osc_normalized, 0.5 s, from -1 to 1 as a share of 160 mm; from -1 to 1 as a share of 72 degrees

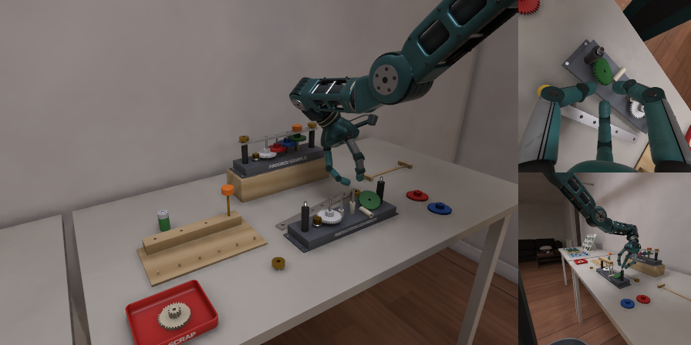R 453 -9 893, -57 -6 -82, -30 94 15, 27, tips 0 -22 152, 19 11 153, -19 11 152. Base. Camera -151 546 1257, 83 -39 -40, -44 -90 -3

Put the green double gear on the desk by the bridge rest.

[-0.002, -0.066, -0.041, -0.009, 0.046, -0.021, 0.64, 0.000, 0.000, 0.000, 0.000, 0.000, 0.000, 0.000, 0.000, 0.000, 0.000, 0.000, 0.000]
